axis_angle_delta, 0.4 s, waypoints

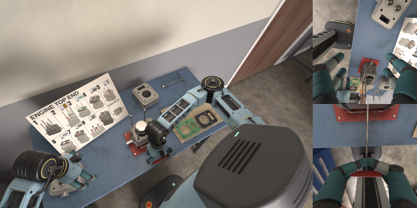R 274 -7 141, -17 1 -99, -13 -99 1, 0, tips 19 0 125, 19 9 128, -19 45 131, -19 -40 131. L 363 274 282, 3 -20 -98, 99 14 0, 82, tips 19 49 131, 19 -49 131, -19 -49 131, -19 49 131. Base. Camera 135 154 923, 41 -35 -84, -58 -81 6

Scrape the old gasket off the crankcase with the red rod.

right position: 0.3 2.8 -0.2; rotation: 0.38 0.92 0.13 0.9; thumb: 0.0 2.7 -2.2; index: 0.0 -4.3 -4.4; middle: 0.0 -6.9 -3.7; ring: 0.0 6.4 -3.9
left position: 0.0 0.0 0.0; gripper: 8.3; thumb: 0.0 0.0 0.0; index: 0.0 0.0 0.0; middle: 0.0 0.0 0.0; ring: 0.0 0.0 0.0
base: 0.0 0.0 0.0
